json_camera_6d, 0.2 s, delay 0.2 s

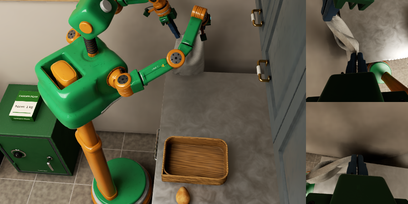R 224 -340 1571, 19 3 98, 98 -7 -19, 2. L 110 -303 1553, 45 58 68, -18 80 -57, 3. Camera 1394, -6 -61 -79
{"right": {"position": [0.224, -0.340, 1.571], "rotation": [-0.065, -0.997, 0.045, 0.980, -0.072, -0.187], "gripper": 0.002}, "left": {"position": [0.110, -0.303, 1.553], "rotation": [0.876, -0.132, -0.465, -0.180, 0.805, -0.566], "gripper": 0.003}}

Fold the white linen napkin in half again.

{"right": {"position": [0.224, -0.338, 1.570], "rotation": [-0.069, -0.997, 0.044, 0.978, -0.076, -0.193], "gripper": 0.001}, "left": {"position": [0.110, -0.301, 1.552], "rotation": [0.875, -0.132, -0.465, -0.179, 0.805, -0.565], "gripper": 0.000}}
